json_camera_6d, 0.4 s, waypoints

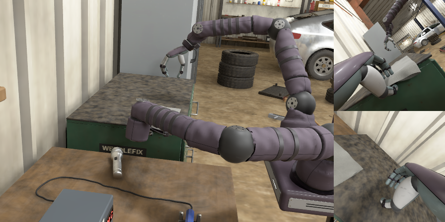R 30 -180 1741, -12 94 32, -99 -10 -9, 40, tips 15 14 139, 21 69 140, 4 69 141, -12 70 136, -27 73 121. L -60 65 1404, 3 45 89, -13 89 -44, 31, tips 15 -19 140, 21 -64 141, 4 -66 140, -12 -65 136, -28 -68 121. Camera 1482, 7 -94 -32
{"right": {"position": [0.030, -0.180, 1.741], "rotation": [0.052, 0.325, -0.944, -0.991, -0.100, -0.089], "gripper": 0.040, "thumb": [0.015, 0.014, 0.139], "index": [0.021, 0.069, 0.140], "middle": [0.004, 0.069, 0.141], "ring": [-0.012, 0.070, 0.136], "little": [-0.027, 0.073, 0.121]}, "left": {"position": [-0.060, 0.065, 1.404], "rotation": [0.991, 0.100, -0.086, -0.128, 0.889, -0.440], "gripper": 0.031, "thumb": [0.015, -0.019, 0.140], "index": [0.021, -0.064, 0.141], "middle": [0.004, -0.066, 0.140], "ring": [-0.012, -0.065, 0.136], "little": [-0.028, -0.068, 0.121]}}

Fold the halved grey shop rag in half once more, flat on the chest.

{"right": {"position": [0.030, -0.180, 1.741], "rotation": [0.052, 0.324, -0.944, -0.991, -0.100, -0.089], "gripper": 0.040, "thumb": [0.015, 0.015, 0.140], "index": [0.021, 0.070, 0.141], "middle": [0.004, 0.069, 0.140], "ring": [-0.013, 0.071, 0.136], "little": [-0.027, 0.072, 0.121]}, "left": {"position": [-0.060, 0.057, 1.396], "rotation": [0.991, 0.100, -0.086, -0.128, 0.889, -0.440], "gripper": 0.019, "thumb": [0.015, -0.025, 0.140], "index": [0.021, -0.056, 0.141], "middle": [0.004, -0.059, 0.140], "ring": [-0.012, -0.056, 0.136], "little": [-0.028, -0.059, 0.121]}}
